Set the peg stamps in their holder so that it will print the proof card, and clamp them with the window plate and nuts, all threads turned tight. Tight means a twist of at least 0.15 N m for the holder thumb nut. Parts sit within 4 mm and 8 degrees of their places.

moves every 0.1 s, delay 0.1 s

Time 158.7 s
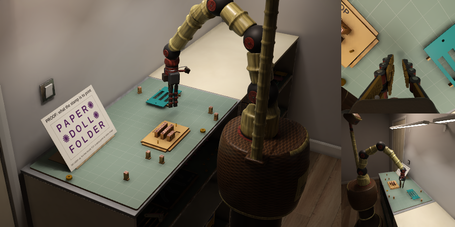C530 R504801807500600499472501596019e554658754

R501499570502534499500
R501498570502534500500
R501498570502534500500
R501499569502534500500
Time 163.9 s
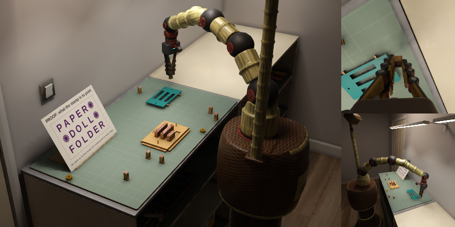C530 R504796879500600500580500560015e552689792

R503497426499469500500
R503496424499468500500
R503498424499467500500
R503498424498466499500
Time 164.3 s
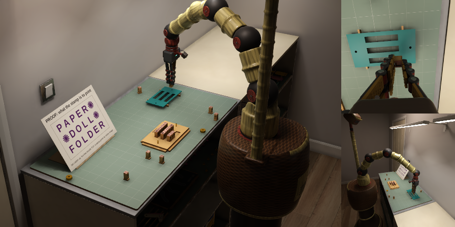C530 R504795851499600501548499587015e554670776

R503498424498466499500
R502498424499467499500
R502498424499467500500
R502498424498467500500
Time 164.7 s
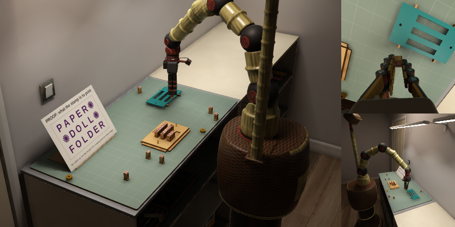C530 R505796821500600501503499600015e556658758

R503497424498466500500
R503498424499466500500
R502498424499467500500
R502498425498467499500
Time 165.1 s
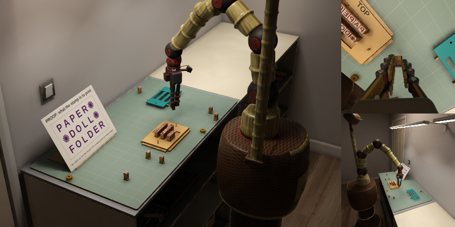C530 R506795790500600501458499591015e559650742

R502498427498468499500
R502499435498471500500
R502500449498477501500
R502503466498484500500
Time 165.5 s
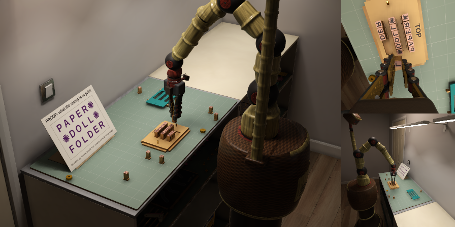C530 R507796764501600501426500567015e563645727

R502513483499492500500
R500520495499497500500
R500519500
R500512501
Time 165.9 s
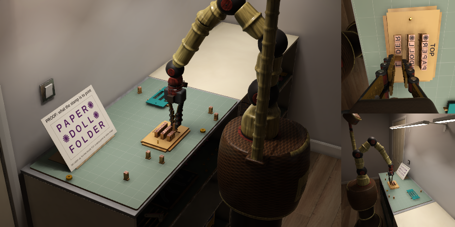C530 R507801751501600500414501551015e560646725

hold
hold
hold
hold
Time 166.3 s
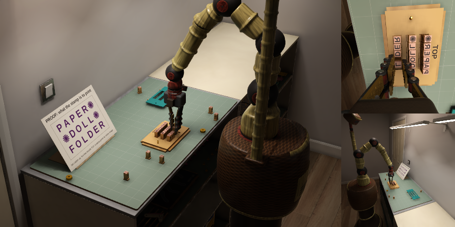C530 R507804751500600500414500551015e558648726

hold
hold
R501499501
R502499502
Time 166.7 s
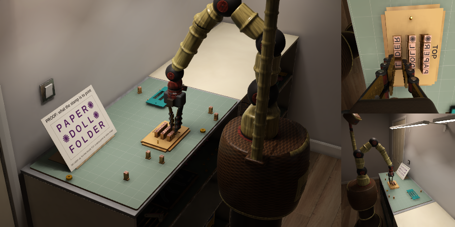C530 R507804751500600500414500551015e558648726

hold
hold
hold
R501502500
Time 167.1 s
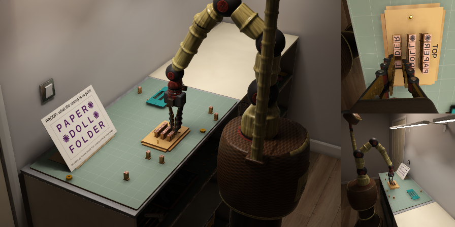C530 R507804752500600500414500551015e558648726

R500504499
R500505498
R500503498
R502503499
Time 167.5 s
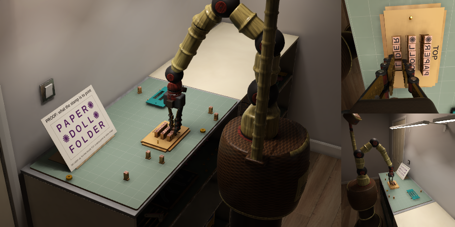C530 R506806751500600500414500551015e557649727

R502503500
R502503500
R501502500
R501501499
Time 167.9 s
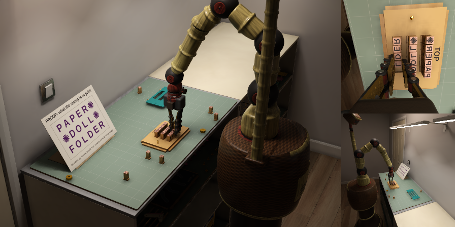C530 R506808751500600500414500551015e556650727

hold
hold
R501499500
hold
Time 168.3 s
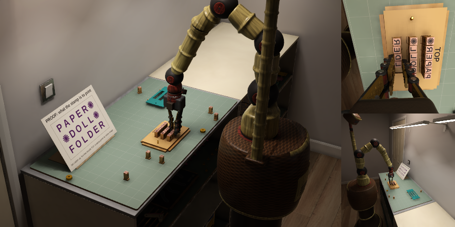C530 R506808751500600500414500551015e555650727

hold
R501499500500500501510
R501500500500500501504
hold
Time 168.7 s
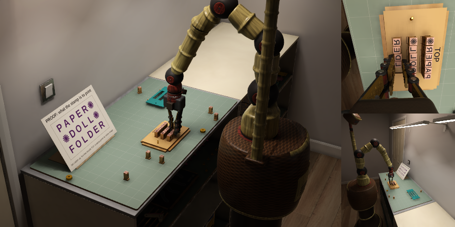C530 R506808751500600500414500551015e555650727

hold
hold
hold
R502494501
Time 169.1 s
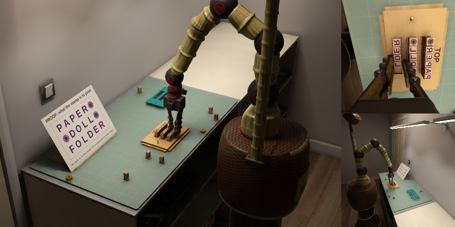C530 R506809751500600500414500551019e555650727

R502488501
R503482501500501500500
R504481502500503500500
R511484509500509500500
